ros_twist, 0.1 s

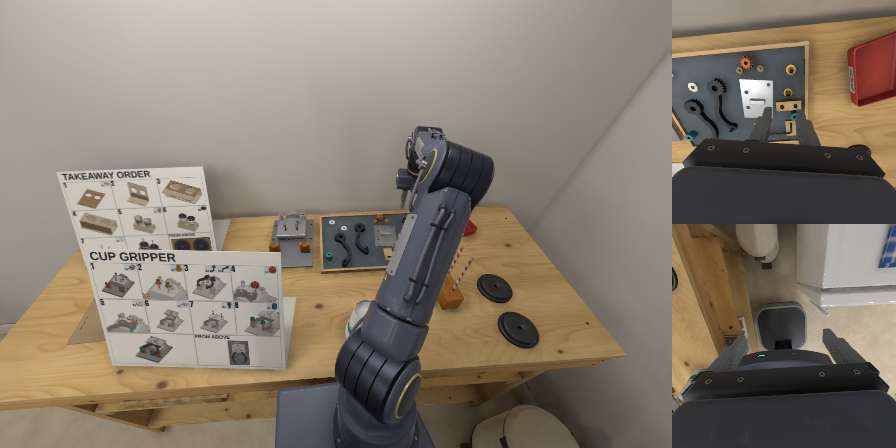R 374 -49 254, 0 0 -100, 0 -100 0, 110. L 288 693 139, 0 -1 -100, 98 -21 0, 34. Base. Head 84 45. Camera -19 83 686, 7 70 -71, 99 -11 0

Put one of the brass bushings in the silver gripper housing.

right_twist: {linear: {x: 0.000, y: 0.000, z: 0.000}, angular: {x: 0.00, y: 0.00, z: 0.00}}
right_gripper: {position: 0.110}
left_twist: {linear: {x: 0.037, y: 0.081, z: -0.118}, angular: {x: -0.01, y: 0.02, z: 0.35}}
left_gripper: {position: 0.034}
cmd_vel: {linear: {x: 0.000, y: 0.000}, angular: {z: 0.00}}
head: {pan: 0.00, tilt: 0.00}
